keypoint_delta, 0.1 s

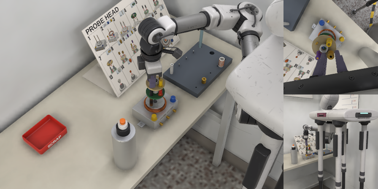R 18 1069 986, 0 100 0, 19 0 -98, 23. Base. Camera 1258, -1 76 65, 100 1 0

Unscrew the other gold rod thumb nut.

R501499500500500509500500491 B500500500
